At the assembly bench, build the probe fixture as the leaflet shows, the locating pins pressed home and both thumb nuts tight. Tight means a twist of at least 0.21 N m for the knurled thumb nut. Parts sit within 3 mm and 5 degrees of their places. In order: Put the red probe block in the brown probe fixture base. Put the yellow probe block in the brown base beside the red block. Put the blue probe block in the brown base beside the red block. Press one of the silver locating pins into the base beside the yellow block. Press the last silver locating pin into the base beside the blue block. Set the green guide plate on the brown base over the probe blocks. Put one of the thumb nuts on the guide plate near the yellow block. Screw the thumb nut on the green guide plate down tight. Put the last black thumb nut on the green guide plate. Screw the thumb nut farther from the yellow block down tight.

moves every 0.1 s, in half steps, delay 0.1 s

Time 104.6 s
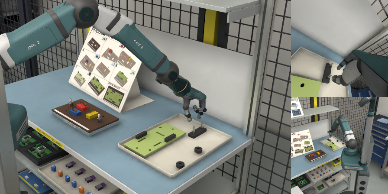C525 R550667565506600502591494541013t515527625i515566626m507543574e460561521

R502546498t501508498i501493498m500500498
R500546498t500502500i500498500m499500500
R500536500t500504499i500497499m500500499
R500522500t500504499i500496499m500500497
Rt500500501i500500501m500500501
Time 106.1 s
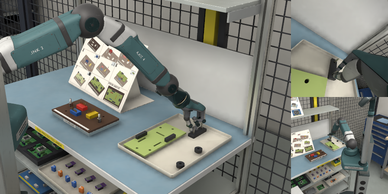C525 R550678565506600502591494541000t515537625i516557626m506543574e463568522

Rt501507497i501493497m500500497
Rt501508498m500500497
R500492500m500500497
R500476500m500500497
R498458500m500500497
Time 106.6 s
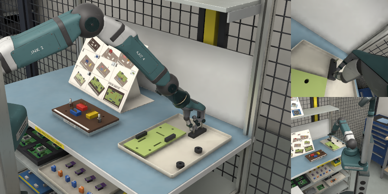C525 R550677565506600502591494541000t515538624i516556625m506544570e463568522

R496444501
R483440506m500500497
R461446513500496500500
R434464519500492500500
R411482526500488500500m500500497
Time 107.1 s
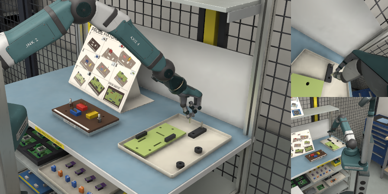C525 R545663567506600503590493542000t515538624i516556625m506544566e458557521

R397496532498486502500
R392500535498486502500
R392502535500486502500m500501498
R390500535500484502500
R390500535500484502500
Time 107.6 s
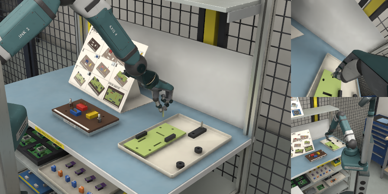C525 R516662576506600503584494554000t515538624i516556625m506545563e444544525

R390500535500482500500
R392502535500482500500
R390500537500480502500
R390500537500480502500
R390500537500478502500
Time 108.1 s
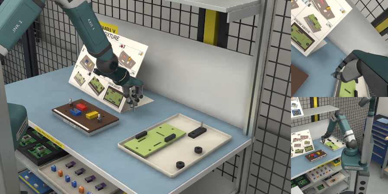C525 R489662584505600504573493568000t515538624i516556625m506545562e433537529

R392502535500478502500
R394504535500478502500
R411512530500482502500
R437528523500486502500
R463540513
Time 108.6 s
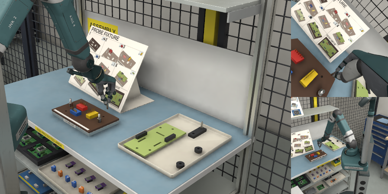C525 R467664591504600505562494578000t515538624i516556625m506545562e425535532

R483540506
R494530503
R498514502
hold
hold
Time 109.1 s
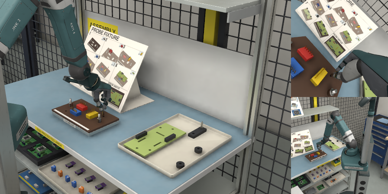C525 R464671593504600505561494579000t515538624i516556625m506545562e427539538

hold
R500500500500498500500
R500504498498498498500
R502506498
R502508500
R500508500
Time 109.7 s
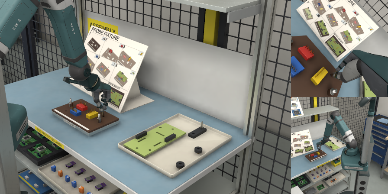C525 R464672592504600504560494580000t515538624i516556625m506545562e427540538

R500508500
R500506500
R500504500
hold
hold
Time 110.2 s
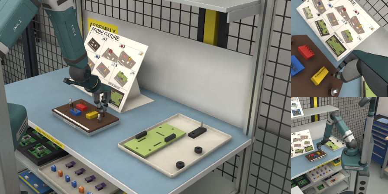C525 R464673593504600504560494580000t515538624i516556625m506545562e428541539

R500506498t502511496i502489496m500500501
R500508498t502514495i503486495
R498510498
R498512500i502485494
R498514500m500500499
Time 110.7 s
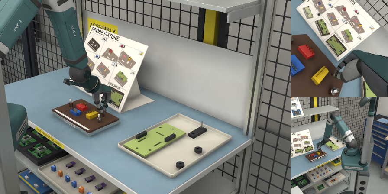C525 R464674592504600504560494580000t516539624i518556625m506545563e428541539

R500514498
R500516498
R498518498
R498518498498498500500
R498514498
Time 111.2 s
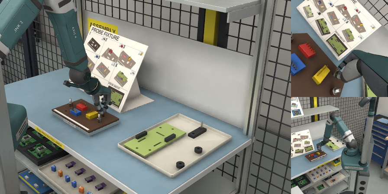C525 R464676592504600504560494580000t515539624i516556625m507545562e428542540

hold
hold
R500504498
R500498498
hold
hold
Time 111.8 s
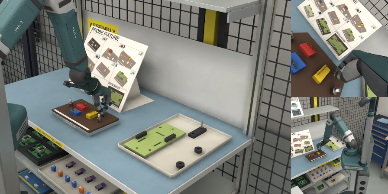C525 R464676592504600504559494580000t515539624i516555625m507545562e428543540

R498500500t502509497i502491497
Rt501505498i501495498
Rt501504499i501496499
Rt500502500i500498500
Rt500499500i499500500
Rt500497500i499502500
Rt500496499i500503499
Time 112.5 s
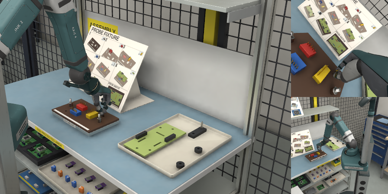C525 R464676592504600504559494581000t515538624i516557626m507545562e428542540

Rt500497500
hold
Rt500498500m500500502
R500498500t500498500i499501500m500499507
R500482500m500499505
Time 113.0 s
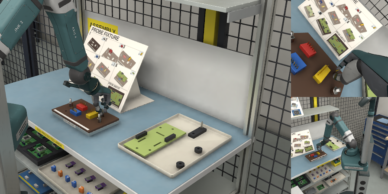C525 R464676592504600504559494581004t515533624i516560625m507544565e428542540

R504464499502502500500t500494501i499506501m500499507
R516438496505504495500m500500505
R533424491511508492500m500500505
R555440486518512485500t500498500i500501500
R570468482526514480500
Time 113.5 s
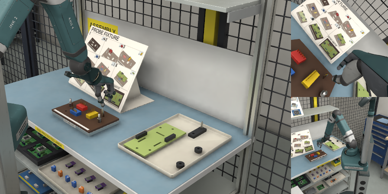C525 R470662591510599511563485577012t515528625i515566626m507543573e425534532

R580488481527516476500
R582496481527516474500
R586496480527516474500
R590498479527516474500
R600498478521518477500
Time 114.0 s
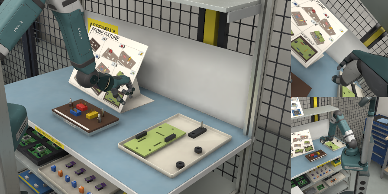C525 R489659588531590529566457562013t515527624i515566626m507543573e434540532

R610498477515518480500
R616498476509518489500
R618500478504518497500
R618500480495516509500
R618502480486514518500
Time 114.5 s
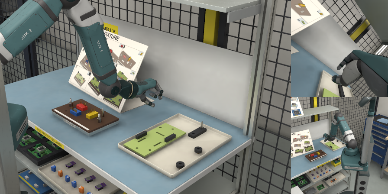C525 R518659582545584531569446547013t515527624i515566626m507543574e446549530

R610502481483514527500
R602504482482512531500
R599502484480510533500
R597504485480510533500
R595508485480510533500
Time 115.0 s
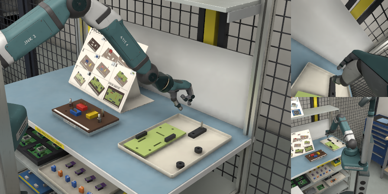C525 R545660578524596513585472545013t515527624i515566626m507543574e454554525

R585514484484508530500
R557522488489506522500
R527528492495502511500
R510520497
R504508499500500500500
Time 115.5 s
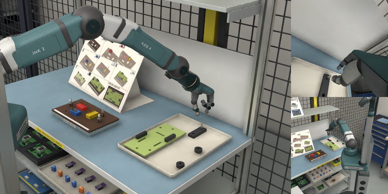C525 R559666574505600503590495543013t515527624i515566626m507543574e463570525

hold
hold
R498514498500500498500
R500528498t500502500i500497500
R500544498t501505499i501495499
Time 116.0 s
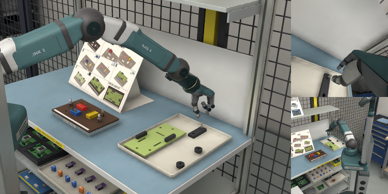C525 R559668574505600503590494543013t515527624i515566626m507543574e463571525

R500548500t500504500i500496500
R500540500500500498500t500504499i500496499
R500528502t500501500i500499500
R498514500t500502499i500497499
Rt500498500i500501500
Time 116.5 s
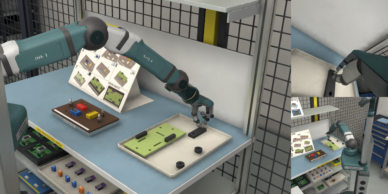C525 R559678574506600503590494543005t515532624i516561625m507543574e465578526

R500498500500500500500t500502500i500497500
R500500500t500502501i500498501
Ri500497501m500500501
Rt500503500i501496500
Rt500505500i501494500
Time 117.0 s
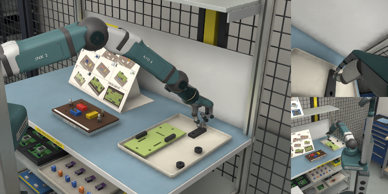C525 R559678574506600503590494543002t515534624i516558626m507543574e465578526

Ri501494500
Rt500501500i500498499
Rt500504498i501494497m500500498
Rt500507497i501492496m500500497
R500498500t501509497i501495497m500500497
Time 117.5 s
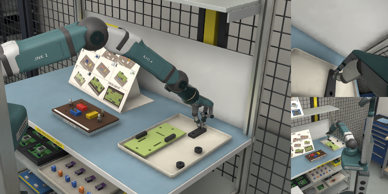C525 R559678574506600503590494543000t515534625i516553626m507543573e465578526

R500484500m500500497
R500468500m500500497
R498448500t501507498i501493497m500500497
R492440501
R471440506500498500500t501506498m500500497
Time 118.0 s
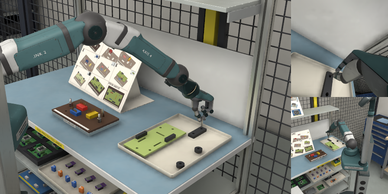C525 R559670574506600503590493543000t515537624i516555625m507544569e464574525

R445454512500494500500
R420472517500492500500i501493498m500500497
R400490522500490500500
R390500523498488502500m500500497
R388502524498486502500
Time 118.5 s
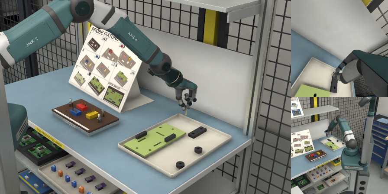C525 R541662578506600504587493548000t515537624i516555625m507544565e456558526

R390500525500486500500
R388500526500486500500m500501499
R386500526500486502500
R386500526498484502500
R389500527498484502500
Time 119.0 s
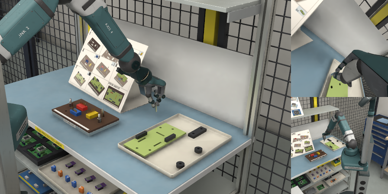C525 R512662584506600504580493559000t515537624i516555625m507545563e444545528

R389502527500482502500
R388502526500482502500
R386500526500480502500
R386500526500480502500
R386500526500480502500
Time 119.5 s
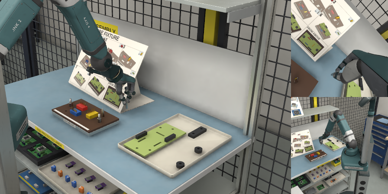C525 R484662590505600505570493571000t515537624i516555625m507545563e432538531

R387500528500478502500
R387500528500476500500
R387500528500476500500
R384500526500476502500
R384500526500476502500
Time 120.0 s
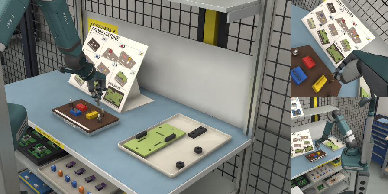C525 R456662597504600506554493584000t515537624i516555625m507545563e421534534

R384502526500474502500
R388502526500474502500
R394506525500476502500
R420520519500482502500
R447536513500488502500
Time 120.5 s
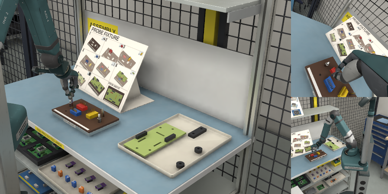C525 R429663603503600506535493593000t515537624i516555625m507545563e410532537

R473540508
R488536504
R496522501
hold
hold
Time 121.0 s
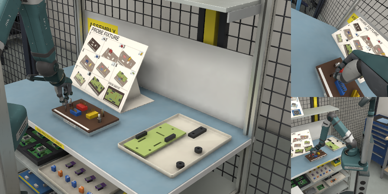C525 R425671604502600506532493595000t515537624i516555625m507545563e409537545

hold
R500502502
R501506504504500499500
R501508504506500499500
R500508502
R500508500
R500508500
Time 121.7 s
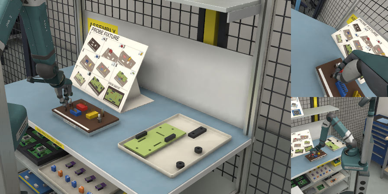C525 R425673605503600509532491594000t515537624i516555625m507545563e409539547

R500508500
R500506498500500500500
R500500500
hold
hold
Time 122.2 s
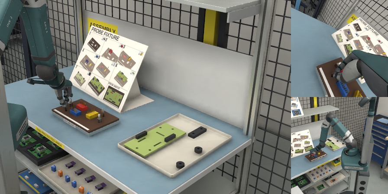C525 R425674605503600509532491594000t515537624i516555625m507545563e409540547

hold
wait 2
R500502498
R500506498t501510497i502489496
R500508498t502514495i503486494
R500510498
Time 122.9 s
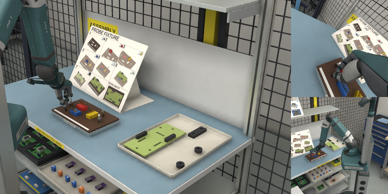C525 R425674604503600509532490594000t515537624i516554625m507545563e410540547

R500514498i502485494
R500516498
R500516498
R500514498
R499514496
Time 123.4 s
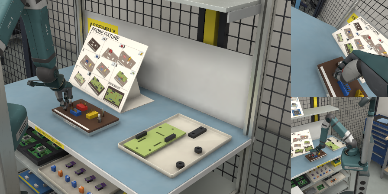C525 R425676604503600509532490594000t515538623i516554625m507545563e410541548

R500514498
hold
R500506500
R500500500
R500496500
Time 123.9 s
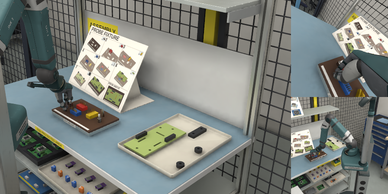C525 R425677604503600509532490594000t515537623i516554625m507545563e410542549

R500496500
hold
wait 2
R500502500
R500504500
R500506500
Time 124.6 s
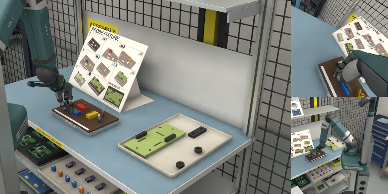C525 R425676604503600509532491594000t515537624i516554625m507545563e410542549

R500508498
R500510498
R500512498
hold
hold
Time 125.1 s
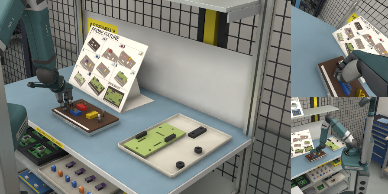C525 R425677604503600510532490594000t514537623i516554625m507545563e410542550

R500504498t504514496
R500498500
R500498500
hold
hold
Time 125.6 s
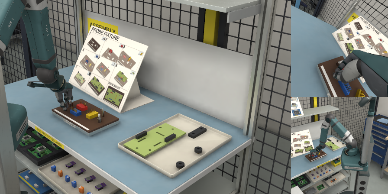C525 R425677604503600509532491594000t515537624i516554625m507545563e410542549

R500504500
R500506500
R500508500
R500510500
R498512498
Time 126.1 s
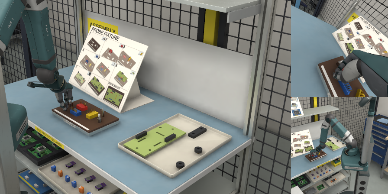C525 R425677604503600509532490594000t515537624i516554625m507545563e410542549

R498512498
hold
hold
R500500500
R500496500
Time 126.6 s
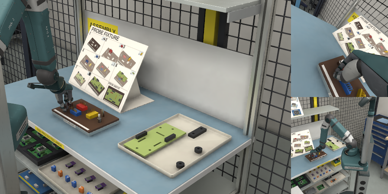C525 R425678604503600509532490594000t516537624i516554625m507545563e411543550

R500496500
hold
hold
hold
R500502500
R500504500
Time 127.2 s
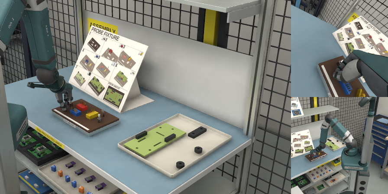C525 R425677604503600509532491594000t516537624i516554625m507545563e410542549

R500506500
R500508500
R500510498
R500510498
hold
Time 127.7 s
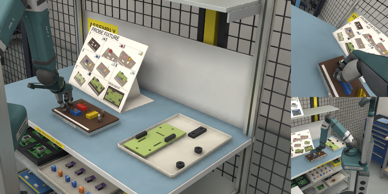C525 R425678604503600510532490594000t516537624i516554625m507545563e411543550

hold
R498504500
R500500500
R500498500
R500500500
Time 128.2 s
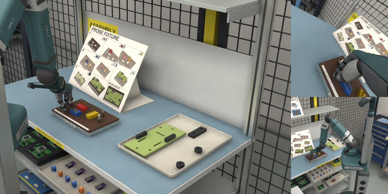C525 R425678604503600509532490594000t516537624i516554625m507545563e411543550

hold
hold
R500498500t502514495i502487495
R500496500500498498500t502513495i502489495
R498496500497492494500t501512496i502489496
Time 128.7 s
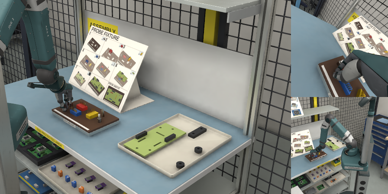C525 R425677604503600509532491594000t516537624i516554625m507545563e410543550

R498496502495486491500t501511496i502490496
R498498502492482487500
R498498502490480485500t501510496
R496498503490478485500t501510497
R496500503492480485500i501490497
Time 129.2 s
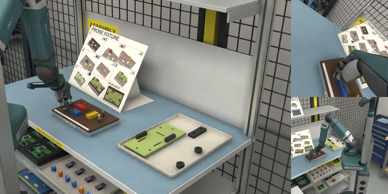C525 R425677604512599504517494598000t516537624i517554625m507545563e410542549

R498500500492480487500
R498500500492482489500
R498498502495486491500
R498500500497490494500
hold
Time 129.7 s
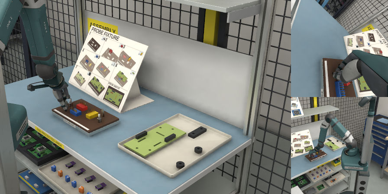C525 R424677604522598500501499600000t516537624i516555626m507545563e408541549

hold
R500500500500500500500
Rt501509497
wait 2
R500500500502500500500
R500500498506502499500
R500500498508502499500
R500500498508502499500
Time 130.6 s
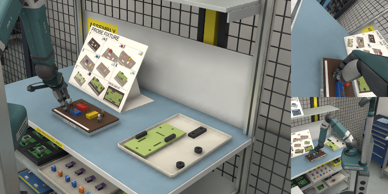C525 R424677604523597503501497600000t516537624i516554626m507545563e408541549

hold
R500502500
R500504500
R500504500
R500504500
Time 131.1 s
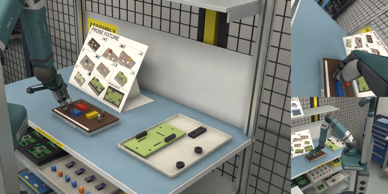C525 R424677604523597505502494600000t516537624i516554626m507545563e409542550

R500504500
R500504500
R500504500
R500504500
hold
